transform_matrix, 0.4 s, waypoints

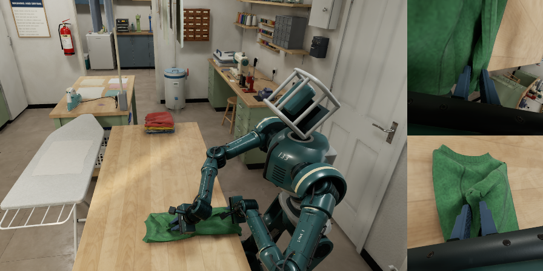R 552 42 918, 48 -45 -75, 2 -85 52, 16. L 297 -21 904, 15 -69 -70, 0 -71 70, 17. Base. Camera 604 913 1790, -17 -87 -46, -98 18 2
right matrix: 0.879 0.017 0.476 0.552 0.261 -0.853 -0.451 0.042 0.399 0.521 -0.755 0.918; gripper: 0.016
left matrix: 0.989 0.005 0.148 0.297 0.107 -0.711 -0.695 -0.021 0.102 0.703 -0.704 0.904; gripper: 0.017
base: 0.000 0.000 0.000

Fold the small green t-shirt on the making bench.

right matrix: 0.879 0.017 0.476 0.549 0.254 -0.862 -0.438 0.047 0.403 0.506 -0.762 0.924
left matrix: 0.988 0.011 0.154 0.297 0.114 -0.728 -0.677 -0.014 0.104 0.686 -0.720 0.904; gripper: 0.018
